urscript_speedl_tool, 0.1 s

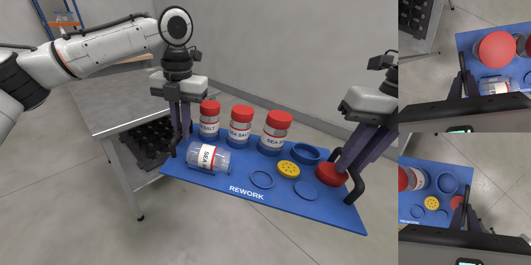R 323 266 233, 1 100 -1, 94 -1 -34, 14. L -49 277 363, -1 100 0, 94 1 -34, 14. Base. Camera 389, 0 60 80, 100 0 0

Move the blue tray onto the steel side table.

speedl(in_tool([0.000, 0.000, 0.000, 0.00, 0.00, 0.00]), a=5) # right
rq_move(255) # right
speedl(in_tool([0.001, 0.002, -0.004, 0.00, 0.00, 0.00]), a=5) # left
rq_move(255) # left
set_base([0.318, 0.003, 0.09])
